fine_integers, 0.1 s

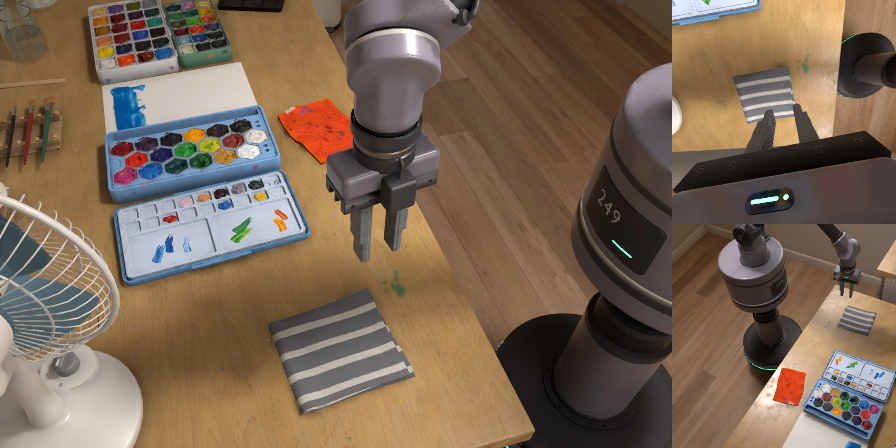R 533 12 944, 0 -1 -100, -99 -16 1, 30. Camera 704 442 1480, -18 -65 -74, -96 27 0
53303,1245,94394,23887,-20284,23,2992

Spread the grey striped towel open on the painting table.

53924,2713,94394,23406,-20956,-37,2992
